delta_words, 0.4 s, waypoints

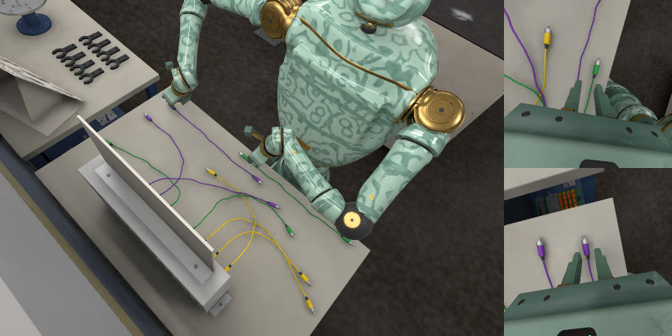R -216 933 805, -31 90 29, 67 -1 74, 25. L 86 902 550, -32 91 26, 63 -1 78, 24. Base. Camera 982, 8 87 49, 100 -9 0

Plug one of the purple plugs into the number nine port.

R right 0 L left 13 down 27 away 31 cw 3 B500500500
